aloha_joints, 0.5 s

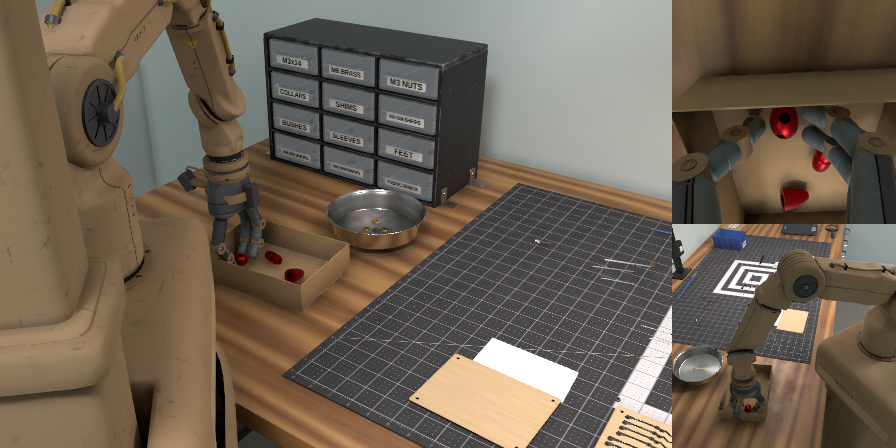R joints 21 65 88 -14 31 15, 378 -131 19, -1 -5 -100, 79 -62 2, 24, tips 0 -20 122, 10 18 124, -10 19 123. Torso joints 460. Camera -516 -147 536, 87 -12 -47, -14 -99 -1
[0.359, 1.136, 1.532, -0.249, 0.544, 0.268, 0.22, 0.000, -0.020, 0.122, 0.010, 0.018, 0.124, -0.010, 0.019, 0.123, 0.460]

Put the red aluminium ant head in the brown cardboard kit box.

[0.360, 1.070, 1.572, -0.251, 0.574, 0.253, 0.23, 0.000, -0.019, 0.122, 0.010, 0.018, 0.124, -0.010, 0.019, 0.123, 0.460]
